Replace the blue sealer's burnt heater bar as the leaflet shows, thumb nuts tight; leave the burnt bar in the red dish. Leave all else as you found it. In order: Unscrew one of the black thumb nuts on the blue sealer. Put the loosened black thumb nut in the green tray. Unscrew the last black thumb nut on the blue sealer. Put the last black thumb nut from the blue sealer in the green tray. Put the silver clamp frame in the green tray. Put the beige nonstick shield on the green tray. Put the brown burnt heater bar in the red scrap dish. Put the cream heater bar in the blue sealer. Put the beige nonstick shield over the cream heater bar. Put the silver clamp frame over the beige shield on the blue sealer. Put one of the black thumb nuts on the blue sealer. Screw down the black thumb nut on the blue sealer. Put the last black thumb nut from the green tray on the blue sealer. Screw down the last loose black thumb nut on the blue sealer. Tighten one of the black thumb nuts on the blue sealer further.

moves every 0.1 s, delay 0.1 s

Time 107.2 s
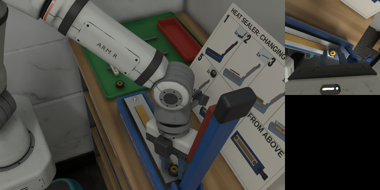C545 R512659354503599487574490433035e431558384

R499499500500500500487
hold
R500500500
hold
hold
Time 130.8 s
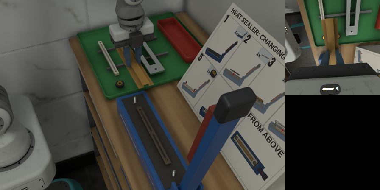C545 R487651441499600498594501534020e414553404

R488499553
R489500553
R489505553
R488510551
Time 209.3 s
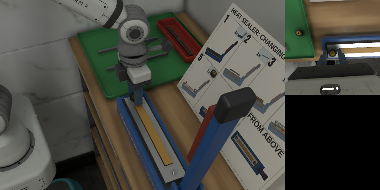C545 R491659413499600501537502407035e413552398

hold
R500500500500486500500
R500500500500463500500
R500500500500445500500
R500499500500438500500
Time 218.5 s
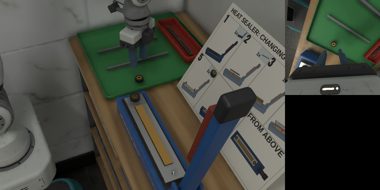C545 R491659446500600498554502584039e422555409

R500521501
R500511500
hold
hold
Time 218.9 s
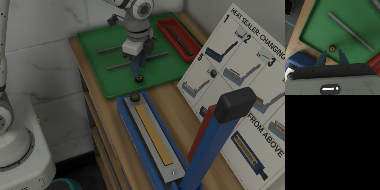C545 R492668447500600498548502588039e427557412

hold
R500505499
R500510499
R501514499
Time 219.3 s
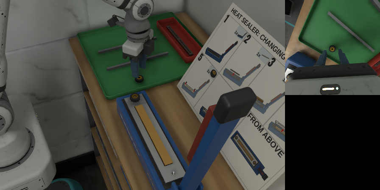C545 R492668447500600498548502588039e427557412

R500515500
R500514500
R500510500
R500505500
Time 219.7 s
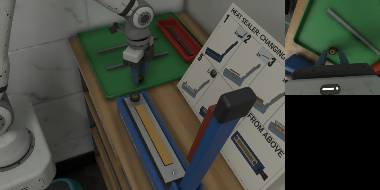C545 R492675447500600498548502588039e430558413

hold
hold
hold
R500500499500500500462
hold
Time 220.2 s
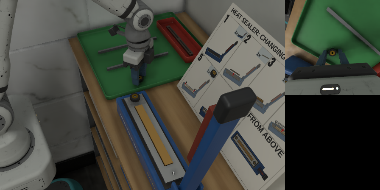C545 R492676447500600498548502588039e431559414

R500500500
hold
hold
hold
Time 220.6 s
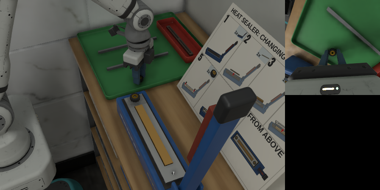C545 R492676447500600498548502588027e431559414

R500497500
R500493500
R500485500
R500477500
R500474500
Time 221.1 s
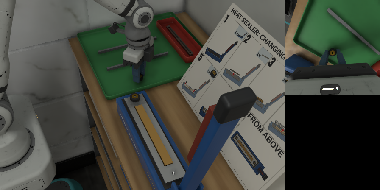C545 R492673447500600498548502588027e429558413

R500480500
R500488500
hold
hold
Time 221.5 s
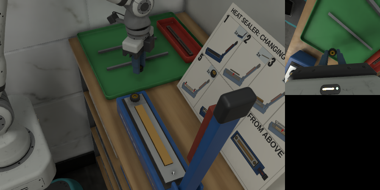C545 R492665447500600498548502588027e425556411

hold
R500495500
R500489499500499500500
R501478496500497500500
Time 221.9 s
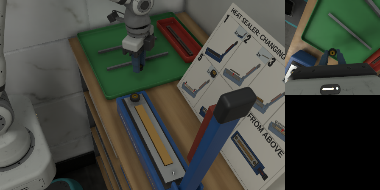C545 R492663447500600498548502588027e425556410

R502471490500493500500
R504469476500484500500
R506473461500474500500
R508483450500467501500
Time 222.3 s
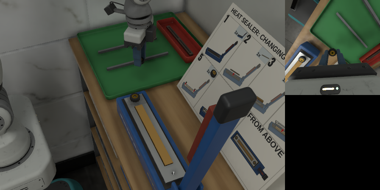C545 R493652440501600498533501594027e420554406

R509493446499464500500
R509499445499463500500
R509501445499462500500
R510501445499462500500
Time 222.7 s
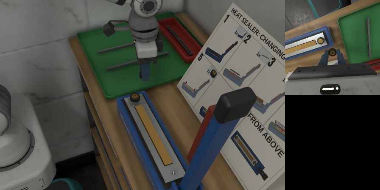C545 R497649417501600499483501598027e416553400

R511501445499462499500
R510500445499462499500
R510500445499462500500
R510501445499462500500
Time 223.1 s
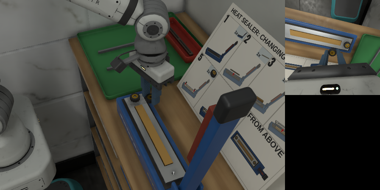C545 R502649394502600500434501575027e416553396

R510502445499462500500
R511501446499466500500
R512501446499472500500
R515501446499482500500
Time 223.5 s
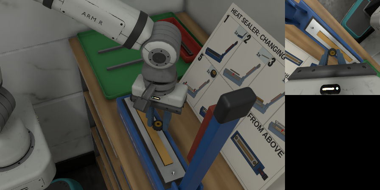C545 R507649373502600501406501534027e421554391

R517501449499491500500
R516504457499496499500
R513509467
R508512481500500500500
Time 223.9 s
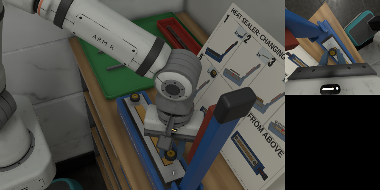C545 R513651353502600501402502521027e429557384

R504512493
R501507499
hold
hold
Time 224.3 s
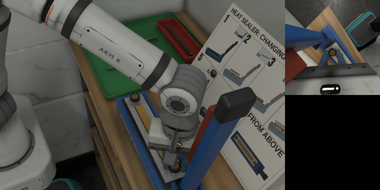C545 R514654350502600501402501522027e433559382

hold
R500503501
R500506502
R500508502
R500507501
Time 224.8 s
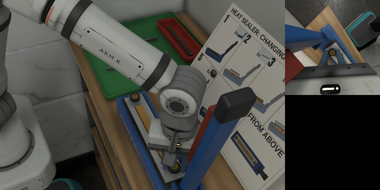C545 R514656350502600501402501522027e433559382

R500506500
R500505500
R500503500
R500501500
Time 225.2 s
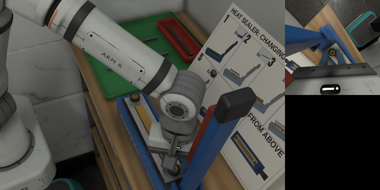C545 R514658351501600501402501522027e434559381

hold
hold
R500501500493500497505
R500501500487504494500
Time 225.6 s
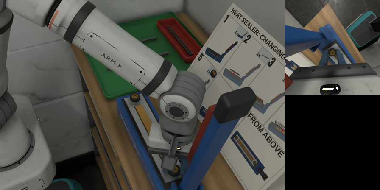C545 R514658351502600500402502522027e434559381

R500500500489525493500
R500500500498547492500
R500500500503560491500
R500500500503562491500
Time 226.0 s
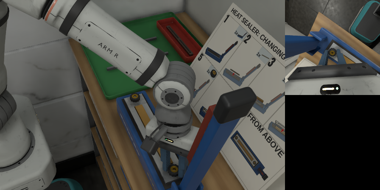C545 R514658350506599487422513561027e431558384

R499500500503563492500
R499500500503563491500
R499500500503563491500
R499500500503562492500
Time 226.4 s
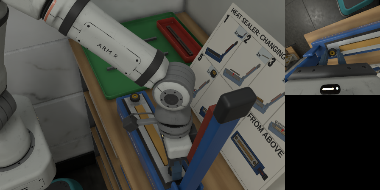C545 R511659350506599486500514599027e431558384

R499500501503562493500
R499500501503562492500
R499499501504563492500
R499499501504563491500
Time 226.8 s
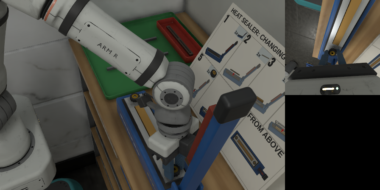C545 R510659351504599484578507563027e431558384

R499500501504562492500
R500500502504562492500
R500500502504562491500
R500500502503563490500
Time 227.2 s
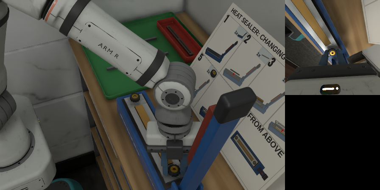C545 R510659353502599486599497490027e432558384

R500500502503563490500
R501499501503562491500
R500499501503562491500
R500499501503558491500
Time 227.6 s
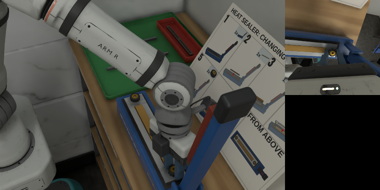C545 R512659354502599488544489411027e432558384

R500499501501538494500
R500499501500516498500
hold
hold
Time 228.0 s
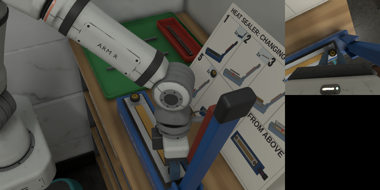C545 R514659354503599489500489401027e431558384

R500499501500499499514
R500499501500499499507
hold
hold
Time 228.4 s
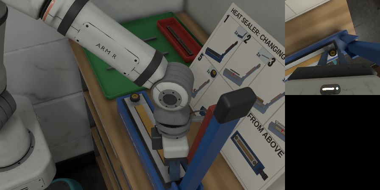C545 R514659354504599489500489401034e431558384

R500500500499495501500
R500500500498475504500
R500500500498453506500
R500500499497441508500
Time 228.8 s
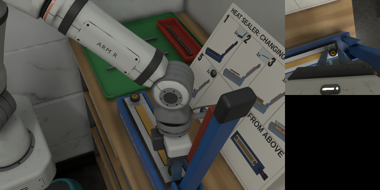C545 R513659355503599488523488403034e431558385

R500500499497438508500
R500500500497437508500
R500500500497437508500
R500499500497438508500
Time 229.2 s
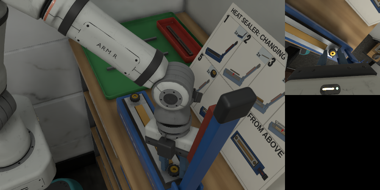C545 R511659354503599487590492457034e431558384

R500499500497438508500
R500500500496438508500
R500500500496437508500
R500500500497437509500
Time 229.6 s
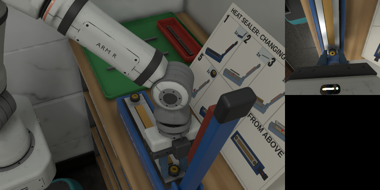C545 R510659352504599485590503543034e431558384

R500500500497438509500
R500500500497438508500
R500500501497438508500
R500500500497438508500
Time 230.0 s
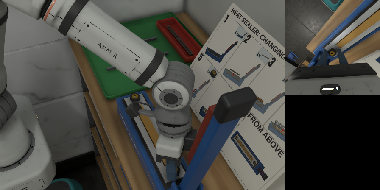C545 R511659350505599485523513597034e431558384

R500500500497437508500
R500500499496437508500
R500499499496438508500
R500500500497438508500
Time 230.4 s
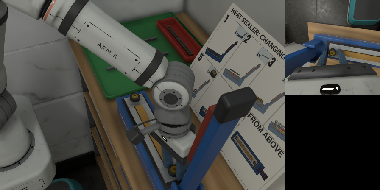C545 R513658350507599486438515577034e431558384

R500500500497442508500
R500500500498462505500
hold
R500499500500497500500
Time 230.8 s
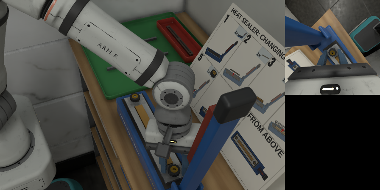C545 R514658350506599488403509522034e431558384

hold
hold
R500500500500501500488
hold
R500500500500500500500
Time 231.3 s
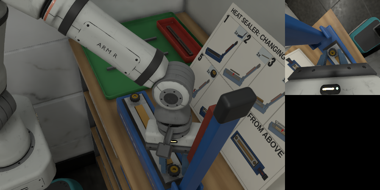C545 R514658350507599488403509521034e431558384

hold
R500500500
hold
R500500500500504499494
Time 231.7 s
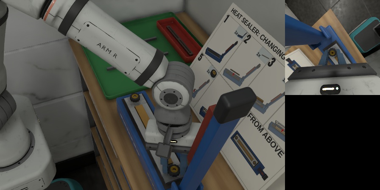C545 R514658350507599488403509521027e431558384

R500500500501525497500
R500500500502547494500
R500500500503559491500
R500500500503562490500
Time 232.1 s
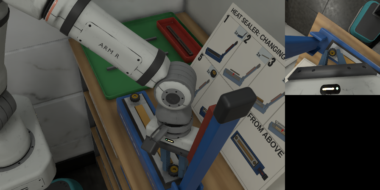C545 R514658350505599487421512561028e432558384

R500500500502563491500
R500500500502563492500
R500500500502562492500
R500500500503562491500
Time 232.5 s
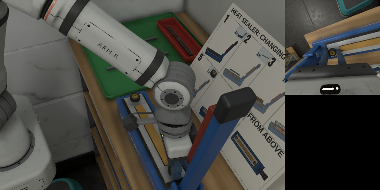C545 R511658350505599485500515599028e431558384

R500500501504563491500
R500501501504563492500
R500501501504562492500
R500501501503562492500
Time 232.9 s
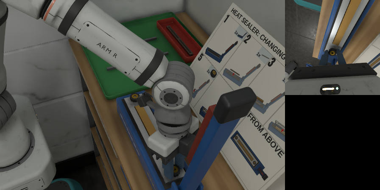C545 R510659352504599485578507562027e431558384

R500501501504563491500
R500501501504563491500
R501501501504563491500
R500500501503562491500
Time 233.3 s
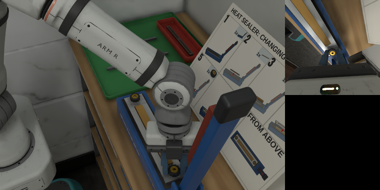C545 R510659354502599486598495479027e431558384

R500500501503562491500
R500500501502562490500
R500500501502563491500
R500500501502559492500
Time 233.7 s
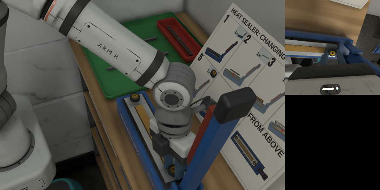C545 R512659355502599488554489417027e431558384

R500500501502538494500
R500500501501515497500
hold
hold
